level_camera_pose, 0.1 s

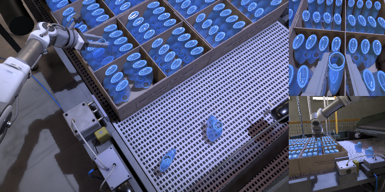R -188 764 590, 60 69 40, 56 0 -83, 29. Camera 1622, -2 91 42, 100 2 0
R453691397560569540556500417029

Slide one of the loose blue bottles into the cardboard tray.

R453702398560569540556500417023
